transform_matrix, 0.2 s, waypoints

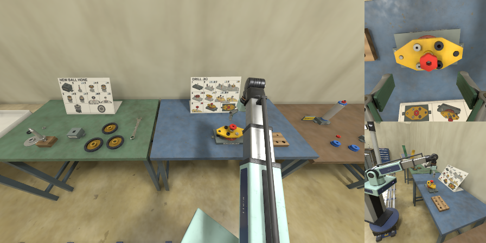R 658 229 198, 1 0 -100, -54 84 -1, 96. Base. Camera 22 216 716, 58 40 -71, 56 -83 0
matrix: -0.843 -0.538 0.009 0.658 -0.539 0.843 -0.003 0.229 -0.006 -0.008 -1.000 0.198; gripper: 0.096
base: 0.000 0.000 0.000

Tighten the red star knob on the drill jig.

matrix: -0.844 -0.536 0.003 0.641 -0.536 0.844 -0.003 0.195 -0.001 -0.004 -1.000 0.219
